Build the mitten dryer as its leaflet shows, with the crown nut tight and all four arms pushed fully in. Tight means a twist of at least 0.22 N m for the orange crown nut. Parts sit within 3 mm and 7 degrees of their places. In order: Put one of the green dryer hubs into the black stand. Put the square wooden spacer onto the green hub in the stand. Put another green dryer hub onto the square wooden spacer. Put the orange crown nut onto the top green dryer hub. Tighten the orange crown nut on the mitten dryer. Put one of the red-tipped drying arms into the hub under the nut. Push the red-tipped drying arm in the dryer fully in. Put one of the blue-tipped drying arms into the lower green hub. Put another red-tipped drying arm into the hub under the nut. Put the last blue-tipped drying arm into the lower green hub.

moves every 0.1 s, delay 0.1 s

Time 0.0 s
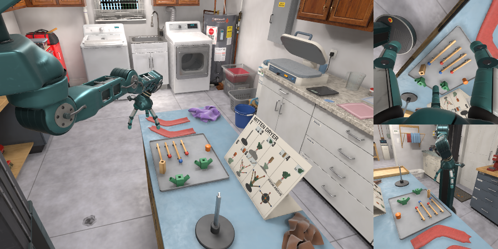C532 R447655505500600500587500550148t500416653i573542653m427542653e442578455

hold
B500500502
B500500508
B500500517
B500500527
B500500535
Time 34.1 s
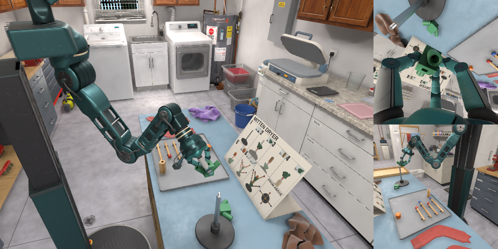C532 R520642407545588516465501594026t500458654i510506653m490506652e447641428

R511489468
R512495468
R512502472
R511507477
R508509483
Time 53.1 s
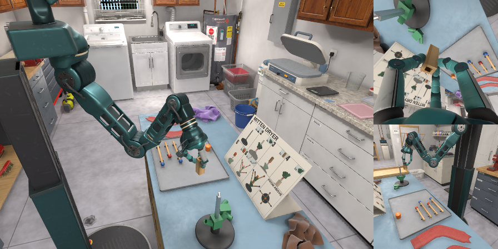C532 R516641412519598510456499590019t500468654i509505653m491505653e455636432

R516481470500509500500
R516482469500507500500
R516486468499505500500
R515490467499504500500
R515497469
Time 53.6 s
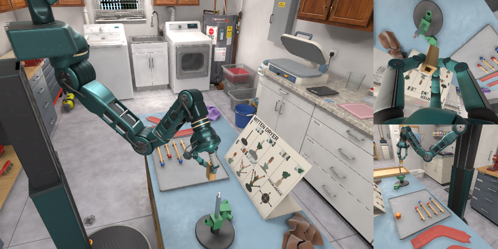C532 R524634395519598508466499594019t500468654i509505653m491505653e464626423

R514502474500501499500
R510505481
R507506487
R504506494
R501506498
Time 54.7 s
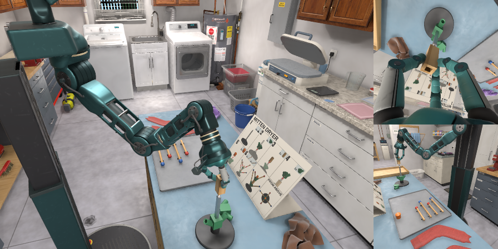C532 R529638387520598508467499594019t500468654i509505653m491505653e464624418

R498505500
R498505500
R499504500
R499505500
R500505500
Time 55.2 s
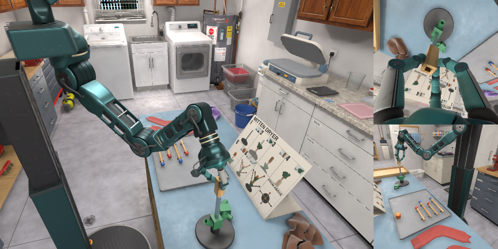C532 R528641387520598508467499594019t500468654i509505653m491505653e463625419

R500504500
R500504501
hold
hold
R500500500
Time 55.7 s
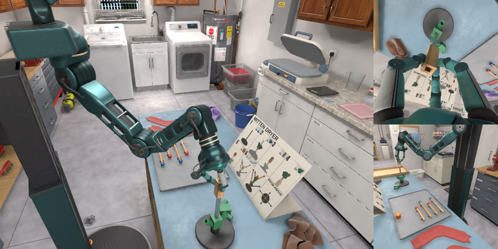C532 R528642387520598508467499594019t500468654i509505653m491505653e462626419

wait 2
R500501500
R500502500
R500503500
R500504500
R500504500
R500504500
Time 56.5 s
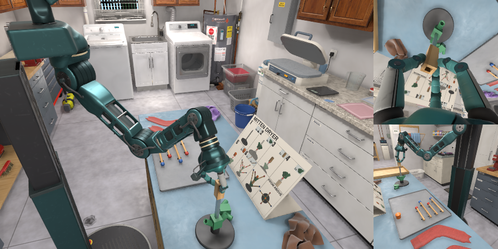C532 R528644387520598508467499594019t500468654i509505653m491505653e462627419

R500504500
R500504500
R500504500
R500504500
R500504500
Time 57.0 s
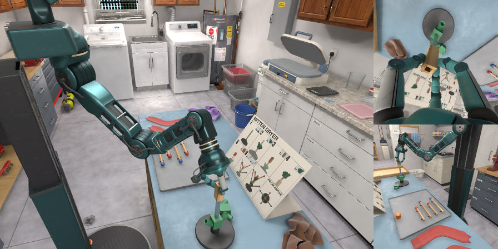C532 R529646387520598508467499594019t500468654i509505653m491505653e461628420

R499504500
R499503500
hold
hold
R500503500
R500506500
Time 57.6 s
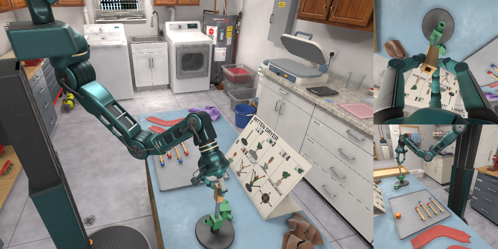C532 R528648387520598508467499594019t500468654i509505653m491505653e460629420

R500508501
R500509501
R500511500
R500513500
R499513500
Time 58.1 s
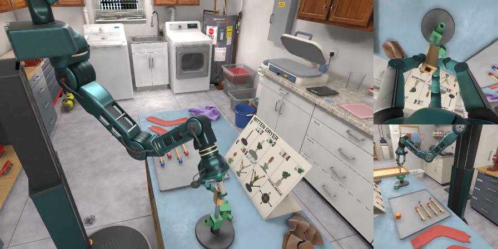C532 R528653387520598508467499594019t500468654i509505653m491505653e458631421

R499513500
R500514500
R500514500
R500513500
R500513500
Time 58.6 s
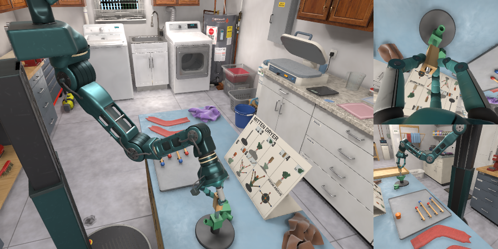C532 R528660387520598508467499594019t500468654i509505653m491505653e456633422

R500513500
R500512501
R499512501
R499512501
R499511501
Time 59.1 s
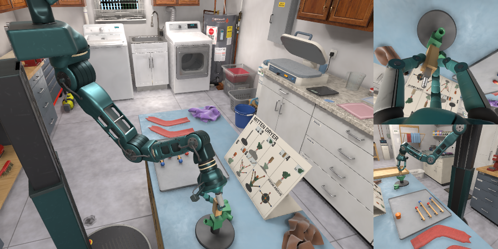C532 R528668387520598508467499594019t500468654i509505653m491505653e454635423

R499510500
R499509500
R500506500
R500503500
hold
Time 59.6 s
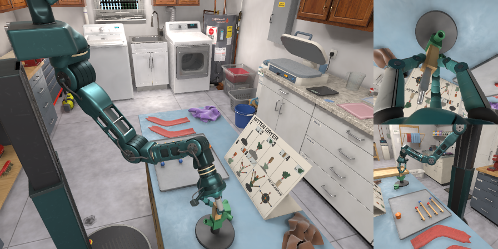C532 R528672387520598508467499594019t500468654i509505653m491505653e453636423

hold
Rt500492500i504502500m496502500
hold
Rt500493499
Rt500492500i504502500m496502500
Rt500492499i504502500m496502500
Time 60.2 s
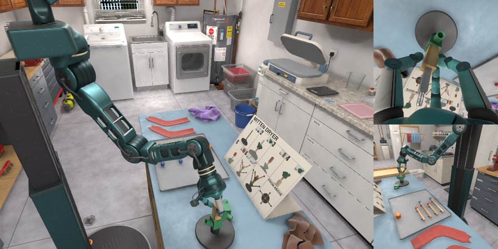C532 R528672387520598508467499594029t500460653i512507653m487507653e453636423

R500500500
Rt500497499i504502499m496502499
Ri504502499m496502499
hold
Ri504502500m496502499
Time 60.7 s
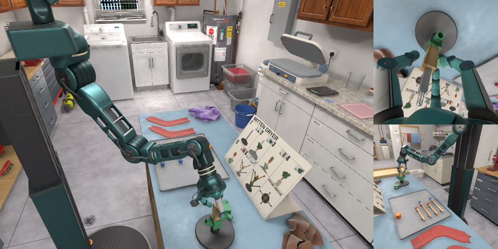C532 R528672387520598508467499594042t500453653i518510651m482511652e453636423

Ri505503501m496502500
Ri505503501m496503500
R500499500t500508500i513508501m487508501
R500495498t500503500i516509501m484509501
R501489496
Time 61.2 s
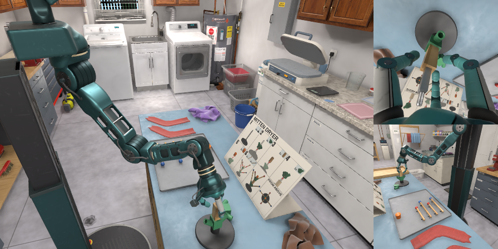C532 R528672387520598508467499594053t500457653i527515653m473515652e453636423

R502483495t500499500
R502478495
R501472495
R500468496
R500467498
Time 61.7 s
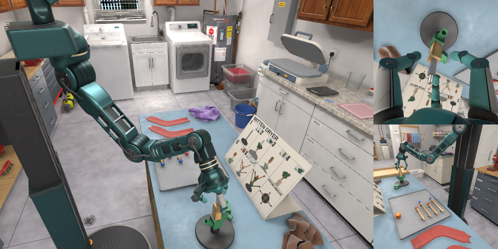C532 R529660385520598508467499594069t500457653i537521653m463521653e457631420

R501468500
R504471507500501501500
R507475514499504501500
R510483518498509502500
R510491518497514503500
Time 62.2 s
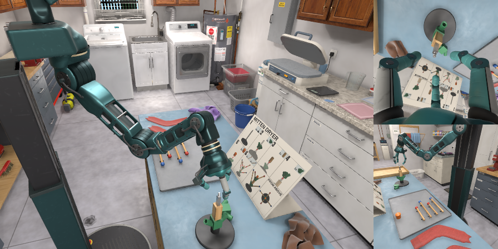C532 R531645388520598506471500596069t500457653i537521653m463521653e464625421

R509498517497517503500
R508500516497517503500
R507502514496517503500
R507503513496517503500
R507504512497517503500
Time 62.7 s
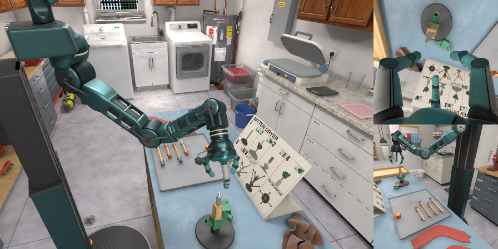C532 R535644396515599495501505600069t500457653i537521653m463521653e471619430

R508505513497517503500
R508507514497516503500
R508508514497516503500
R508510515497515503500
R508512514497512503500
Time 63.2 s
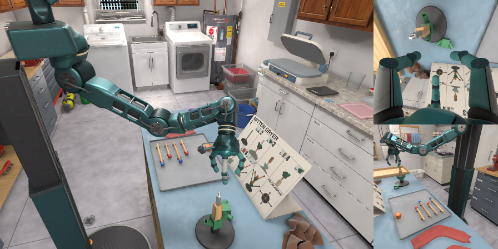C532 R539648403506599486531512594069t500457653i537521653m463521653e479608436

R506512511498508502500
R504510508
R502506505500501500500
hold
hold
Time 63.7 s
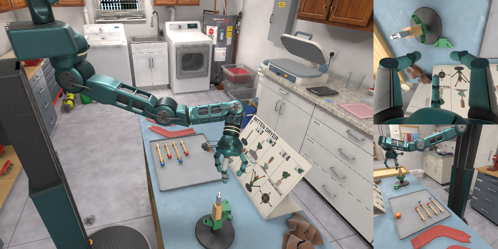C532 R542653408502598482540515590069t500457653i537521653m463521653e482602438

hold
hold
R500501500
R500504500e500503499
R500509500e500509499
R500514500e500515499
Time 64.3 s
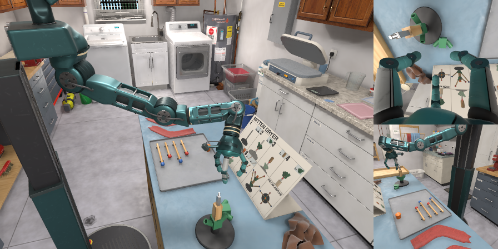C532 R542654408502598483540515590069t500457653i537521653m463521653e482604438

R500519500e500519499
R500525500e500520499
R500526500e500520499
R500521500e500520499
R500519500e500521499
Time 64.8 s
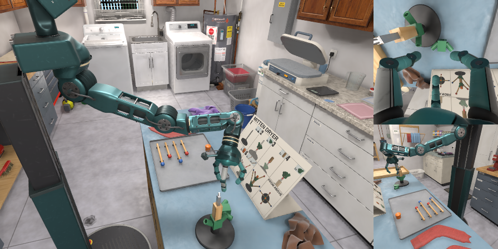C532 R542667407502598483540515590069t500457653i537521653m463521653e482614438

R500520500e500521499
R500521500e500521500
R500521500e500521500
R500521500e500521500
R500521500e500521500
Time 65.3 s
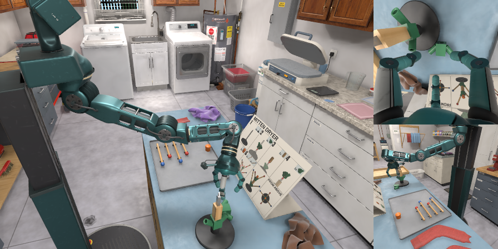C532 R542677407502598483540515590069t500457653i537521653m463521653e482626438

R500519500e500521500
R500520500e500522500
R500522500e500522500
R500522500e500522500
R500520500e500522500
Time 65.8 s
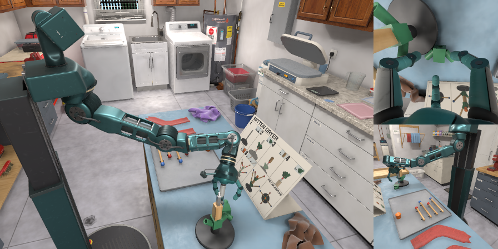C532 R542689407502598483540515590069t500457653i537521653m463521653e482638438

R500516500e500522500
R500510500e500515500
hold
hold
hold
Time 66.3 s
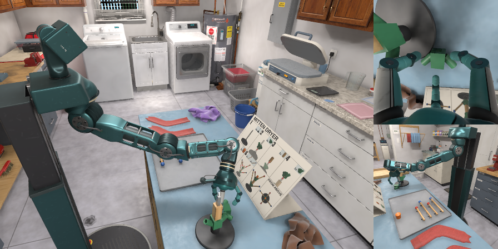C532 R542694407502598483540515590069t500457653i537521653m463521653e482644438

hold
hold
R500504500
R499507500
R499508501
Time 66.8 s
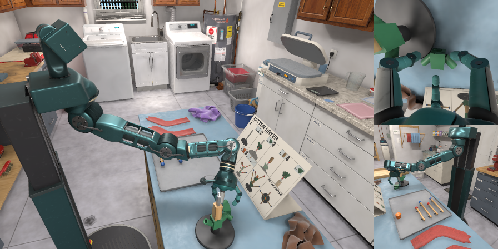C532 R542696407502598483540515590069t500457653i537521653m463521653e482644438

R500509501
R500511500
R500511500
R500511500
R500509501
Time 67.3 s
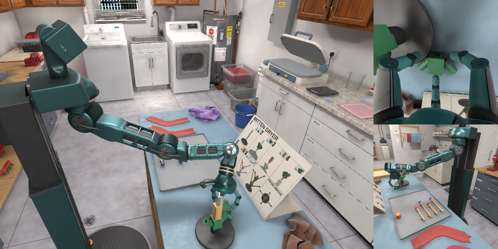C532 R542701407502598483540515590069t500457653i537521653m463521653e482644438

R500507501
R500506501
R500503500
hold
hold
hold
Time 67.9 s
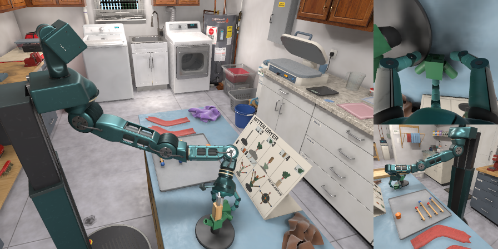C532 R542704408502598483540515590069t500457653i537521653m463521653e482644438

hold
Rt500505500i495497500m505497500
hold
Rt500505500
Rt500505500i495497500m505497500
Rt500505500i495497500m505497500
Rt500505500i495497500m505497500
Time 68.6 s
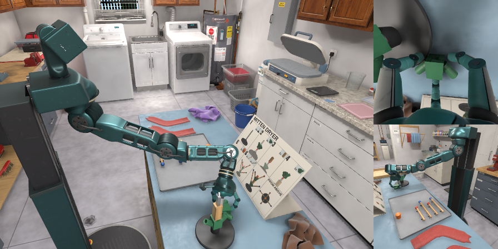C532 R542704408502598483540515590054t500464653i530518653m470518653e482644438

Rt500505500i494497500m505497500
Rt500505500i494497500m505497500
Rt500501500i498499499m502499499
Rt500506498i491495496m509495496
Rt500512495i484491492m517490492
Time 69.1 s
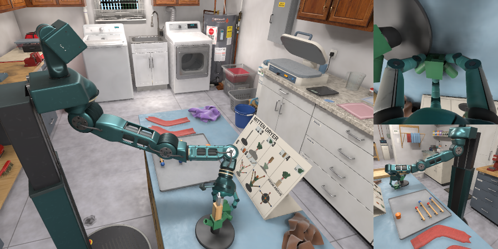C532 R541704408502598483540515590047t500468653i527516653m472516653e482644438

Rt500516493i479488490m521488490
Rt500515494m520488491
hold
Rt500513496i481489492
hold
hold
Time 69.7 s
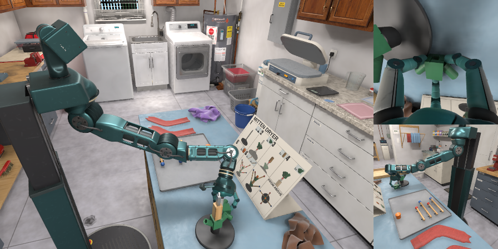C532 R542704408502598483540515590043t500471652i526515652m473515652e482644438

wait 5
R500499500
R500498500
R500496501
R500495501t500513495i481490492
R500495502i481490492
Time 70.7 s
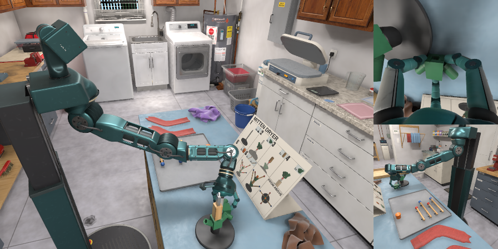C532 R542703408502598483540515590043t500471652i526515652m473515652e482644438

R500496503i481491492
R500496502i481491492m520489492
R500496501i481491492
Ri480491492
Ri480491492
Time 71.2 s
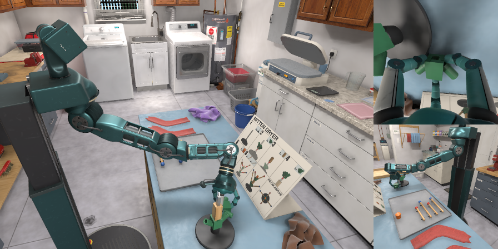C532 R542701409502598483540515590043t500471652i526515652m473515652e482644439

Ri480491492
Ri480491492
R500499501i480491492
R500495501i480491492m520489491e500496500
R500489500i480492492m520489491e500490500
R500482500i480492492m520489491e500484499
R499476500i480492492m520489491e500482499
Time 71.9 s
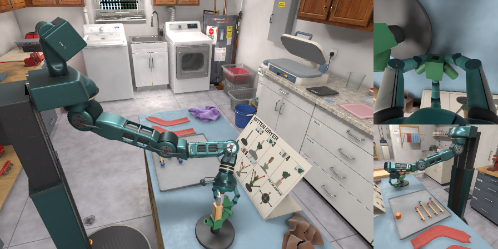C532 R542695409502598483540515590043t500471652i526515652m473515652e482640439

R499474500i480492492m520489491e499480500
R500476500i480492492m520489491e500479499
R500480500i480492492m520489491e500480499
R500481500i480492492m520489491e500481500
R500482500i480492492m520489491e500481500
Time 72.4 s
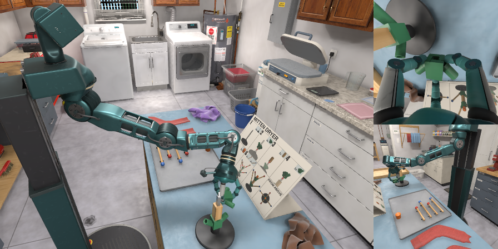C532 R542684409502598483540515590043t500471652i526515652m473515652e482630439

R500482500i480492492m520490491e500481500
R500481500i480492492m520490491e500481500
R500481500i480492492m520490491e500481500
R500481500i480493492m520490492e500481500
R500482500i480493492m520490492e500482500
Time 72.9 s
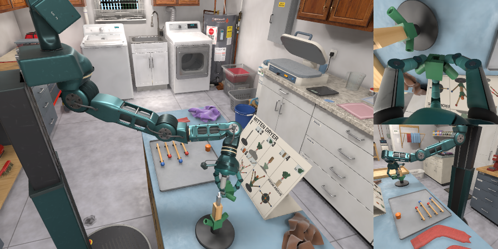C532 R542673409502598483540515590043t500471652i525515652m474515652e482619439

R499486500i480493492m520490492e500482500
Ri480493492m520490492e500487500
Ri480493492m520490492
Ri480493492m520490492
Ri480493492m520490492
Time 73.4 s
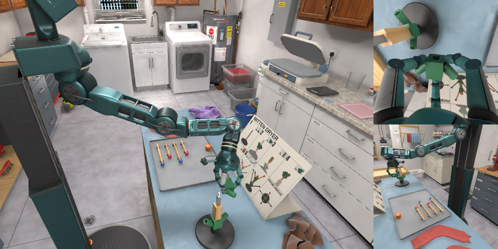C532 R541671409502598483540515590043t500471652i525515652m474515652e482614439

Ri480493492m520490492
R500498501i480494492m520490492
R500497502501500497500i480494492m520490492
R500495504502500494500i480494492m520490492
R499493505502499492500i480494492m520490492
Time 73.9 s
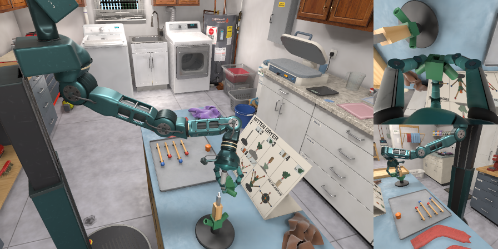C532 R542669410508598485541511591043t500471652i525514652m474515652e480619439

R498490506502499490500i480494492m520490492
R497487507503499487500i480494493m520490492
R496485506503499485500i480494493m520490492
R495483503503498484500i480494493m520490492
R495483500504498484500i480494492m520490492
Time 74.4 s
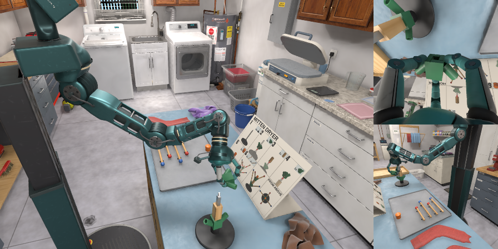C532 R541663413531595489540497592043t500471652i525514652m474515652e470634439

R496483497504498485500i480494492m520490492
R496482496503498485500i480494492m520490492
R495482494503499484500i480494492m520490492
R493483491504499484500i480494492m520490492
R493484489504498484500i480494492m520490492
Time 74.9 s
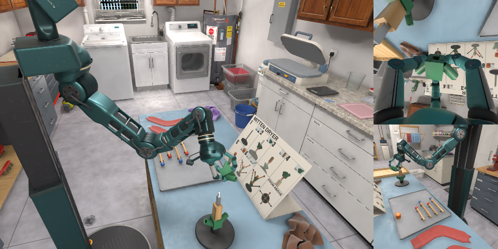C532 R539653410557582497533480592043t500471652i525514652m474515652e461644435

R493484488503498485500i480494492m520490492
R492485487503498485500i480495492m520490492
R492487486504498484500i480495492m520490492
R492489485504499484500i480495492m520490492
R492490485503499484500i480495492m520490492
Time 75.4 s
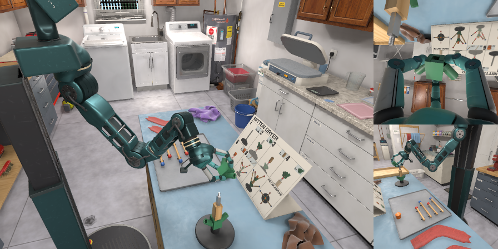C532 R535645402580560504521465591042t500471652i525514652m474515652e451651430

R492491484503498484500i480495492m520490492
R492493483504498484500i480495492m520490491
R493495483504498484500i480495493m520490492
R493497483503498484500i480495493m520490492
R493498484503499485500i480495493m520490492
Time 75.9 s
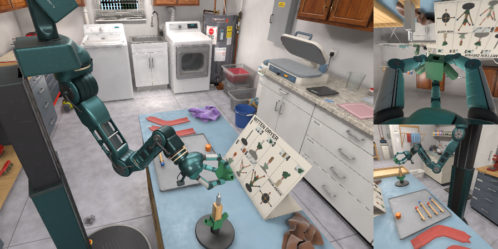C532 R532641393594534511506455589043t500471652i525514652m474515652e437658426

R493500485504499485500i480495492m520490492
R494503485504498484500i480495492m520490492
R495505486503498484500i480495492m520490492
R496505488503499486500i480495493m520490492
R497506491503499488500i480495493m520490492
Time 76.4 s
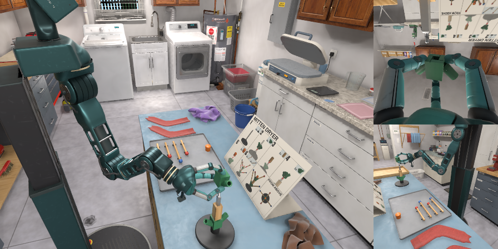C532 R529642386599506515490449586042t500471652i525514652m474515652e426662427

R497507493502500491500i480495493m520490492
R498509493i480495493m520490492
R499509496500500498500i480495493m520490492
R500508499i480495493m520490492
R500507500i480495492m520490492
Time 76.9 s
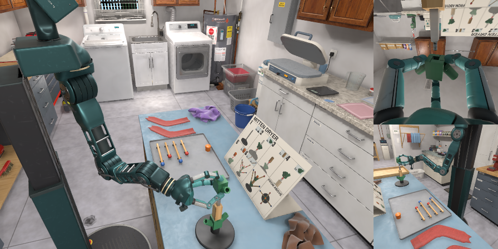C532 R529646384599499515487449585043t500471652i525514652m474515652e422663428

R500505501i480496492m520490492
R500503501i480496493m520490492
Ri480496493m520490492
Ri480496493m520490492
Rt499512496i480496493m520490492
Ri480496493m520490492
R499502500500500501500i480496493m520490492
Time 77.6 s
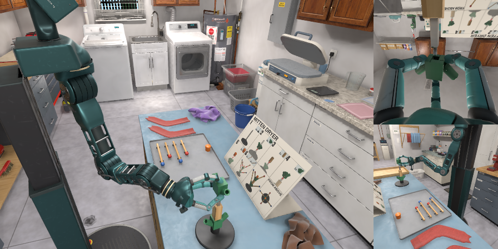C532 R529647384599500515487449585043t500471652i525514652m474515652e421664429

R499504500i480496493m520490492
R499505500499500501500i480496493m520490492
R499505500i480496493m520490492
R499505500i480496493m520490492
R499505500499501500500i480496493m520490492
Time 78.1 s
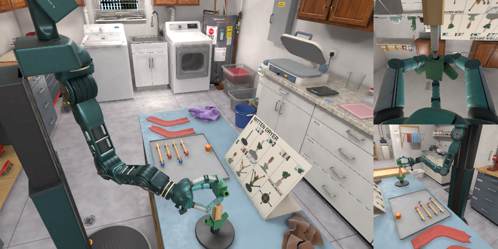C532 R528650384599501515487450586043t500471652i525514652m474515652e421664429

R500505500i480496493m520490492
R501505501i480496493m520490492
R500503500500500501500i480496493m520490492
Ri480496493m520490492
Ri480496493m520490492
